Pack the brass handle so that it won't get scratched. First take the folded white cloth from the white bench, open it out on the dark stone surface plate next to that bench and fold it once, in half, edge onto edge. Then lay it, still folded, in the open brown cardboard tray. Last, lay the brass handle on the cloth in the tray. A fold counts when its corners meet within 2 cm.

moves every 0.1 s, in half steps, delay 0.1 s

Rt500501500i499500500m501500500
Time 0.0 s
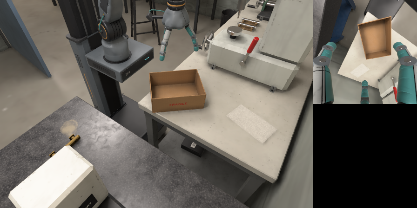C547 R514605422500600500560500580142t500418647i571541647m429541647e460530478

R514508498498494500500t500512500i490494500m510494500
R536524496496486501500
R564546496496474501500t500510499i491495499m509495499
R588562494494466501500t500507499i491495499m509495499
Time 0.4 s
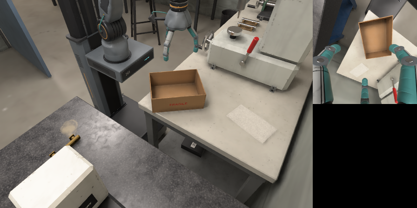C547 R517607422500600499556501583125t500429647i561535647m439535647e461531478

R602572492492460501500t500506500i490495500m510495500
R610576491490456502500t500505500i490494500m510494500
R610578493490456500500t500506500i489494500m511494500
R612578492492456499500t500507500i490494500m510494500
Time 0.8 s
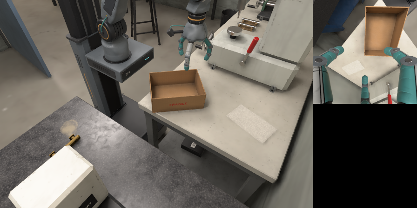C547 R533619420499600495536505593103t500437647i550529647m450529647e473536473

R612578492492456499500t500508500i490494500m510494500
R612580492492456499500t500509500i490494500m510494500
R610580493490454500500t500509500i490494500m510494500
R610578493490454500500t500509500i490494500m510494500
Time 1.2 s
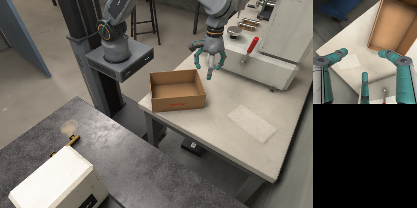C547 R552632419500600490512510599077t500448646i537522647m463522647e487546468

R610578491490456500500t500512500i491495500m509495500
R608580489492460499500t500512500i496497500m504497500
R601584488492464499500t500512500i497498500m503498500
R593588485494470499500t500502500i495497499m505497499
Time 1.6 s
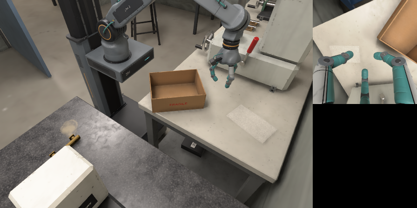C547 R570645417502599486488514598053t500462647i528516647m472516647e502559465

R583592485494476499500t500509497i484491494m516491494
R572594483496484499500t500504499i496498499m504498499
R564596480t500511498i491495497m509495497
R557596479t500500502i508505503m492505503
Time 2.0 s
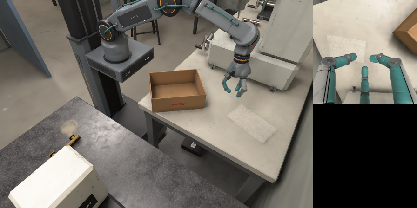C547 R584661415503599484475517595034t500470645i519511644m481511644e513576462

R549590480
R542578481
R528556487i504502501m496502501
R515532492t500499500
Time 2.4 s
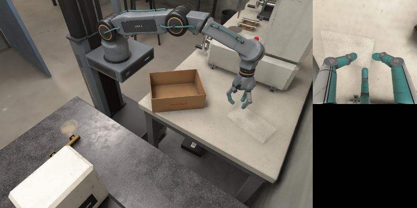C547 R592675412504599483475517595044t500470647i526515646m474515646e521596459

hold
hold
hold
hold
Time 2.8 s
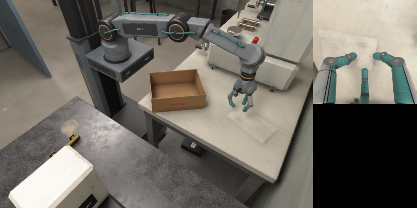C547 R593678411504598483475517595046t500469647i527515647m473515647e522603458

hold
hold
R496494501
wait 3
R498500500
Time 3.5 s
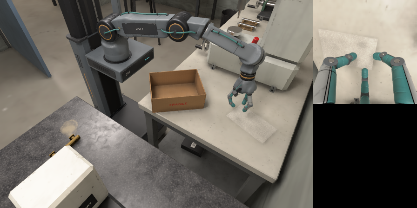C547 R593678411504598483475517595046t500469647i527515647m473515647e522602458

R504516497
R507536495
R511550492
R513550490500498500500
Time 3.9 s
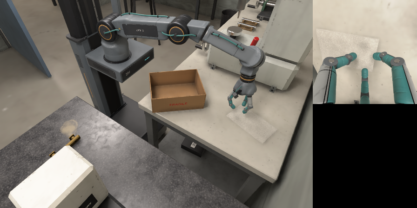C547 R594681410504598483475517595046t500469647i527515647m473515647e522605457

R509536493
hold
R500506498500500498500
hold
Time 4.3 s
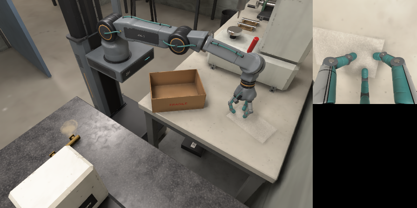C547 R596687409504598483474517595046t500469647i527515647m473515647e524618457

R498498500
hold
hold
hold
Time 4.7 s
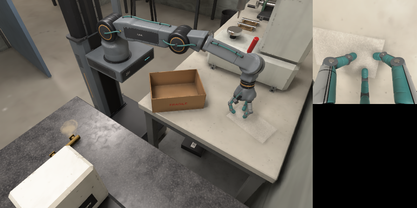C547 R596688409505598483474517595046t500469647i527515647m473515647e524617457

R498498500
R498502500
R498506500
R498508500
R498510500
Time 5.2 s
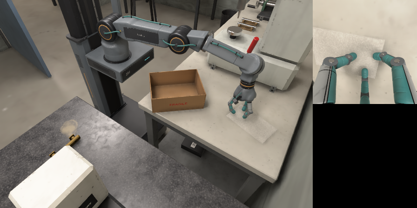C547 R596688409505598483474517595046t500469647i527515646m473515647e524617457

R498496500
hold
hold
Ri501502501m500501500
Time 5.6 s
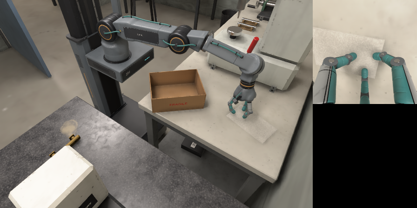C547 R596688409505598483474517595046t500469647i526515646m473515646e524617457

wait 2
R495500505500504500500
R486500514500508500500
R477502524500514500500
R470502529500516500500
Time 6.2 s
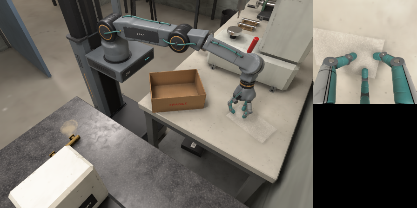C547 R595688410504598483476517595046t500469647i526515647m473515646e523614457

R468504531500518500500
R467504532500520500500
R467504534500520500500i502503501
R467506534500520500500i503504501
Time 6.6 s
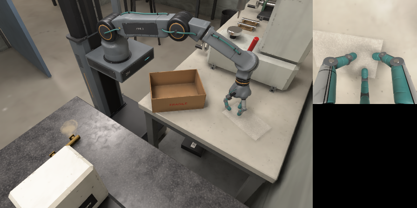C547 R591688415503598483485518597044t500469647i525514646m473515646e522601459

R467506534500520500500
R467506532500520500500m499502501
R468506531500518502500i505505502
R468506531500518502500
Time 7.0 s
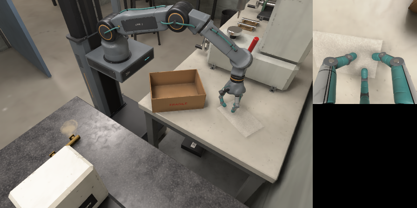C547 R586688420501598482496518598044t500469647i525513645m473514646e521592462

R473506524500514502500i505506502m500503501
R482506515i505506502
Ri505506502m500504501
Ri506505502
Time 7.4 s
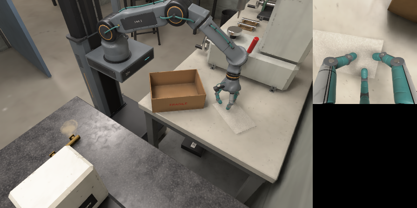C547 R582688424500598482504518598045t500469647i526515646m473514646e520587464

hold
Ri506505503
R498496500500500500500m499504502
R498484500
R498472498500498500500m499503501
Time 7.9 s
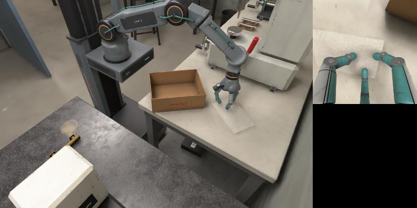C547 R581688425499598483505517598046t500469647i527516647m473516647e520587464

R505458491500494500500
R511452482500486500500i499498499m500498499
R518462473502480500500i496496498
R525476466502474500500m500498499
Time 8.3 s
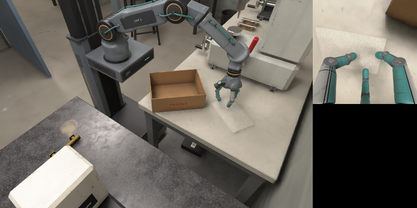C547 R582683424500598483502517598051t500469647i531519648m473518648e519585464

R528488461502472500500
R530492459502468500500
R532494457500468500500
R532494457500468500500
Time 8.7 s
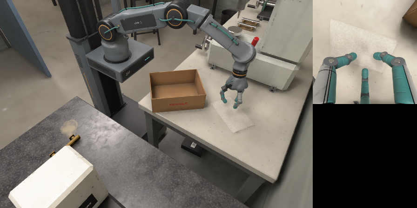C547 R587680418502599484487516598047t500469647i528516647m473516647e520590461

R528496461500472500500
R521496468502478500500
R513496480502484500500
hold
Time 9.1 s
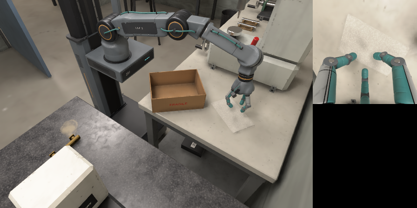C547 R592680411504599485471515594047t500469647i527516647m473516647e521601457

hold
hold
hold
R500512500498500498500
